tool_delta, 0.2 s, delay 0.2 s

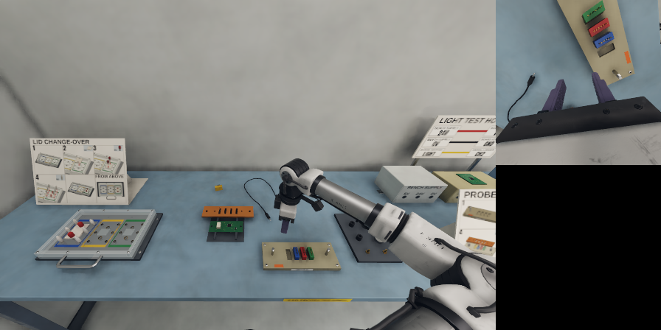R 132 522 393, 0 100 -1, -28 0 -96, 50. Base. Camera 609, 0 57 82, 100 0 0

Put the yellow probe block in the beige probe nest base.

R396449500501500534500
